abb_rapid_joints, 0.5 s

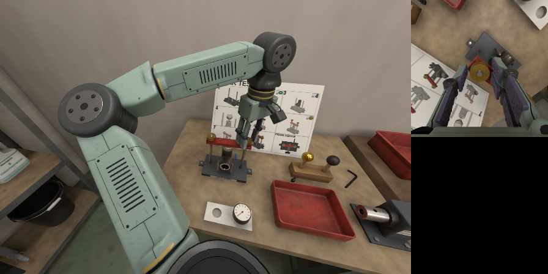R joints -57 115 66 112 57 101 78, 604 -50 171, 0 1 -100, -61 79 1, 40. Torso joints 606. Base. Head 11 41. Camera 238 17 483, 74 15 -66, 20 -98 0
MoveAbsJ [-57.3,115.4,65.5,112.4,56.6,100.9,78.3], vmax, fine, tool0;
g_MoveTo 40.3;
Set_torso [605.7];
Set_base [0.0,0.0,0.0];
Set_head [11.4,41.3];

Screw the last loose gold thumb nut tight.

MoveAbsJ [-57.5,115.1,65.6,112.5,56.6,100.6,16.9], vmax, fine, tool0;
Set_torso [607.3];
Set_base [-0.1,-0.1,0.0];
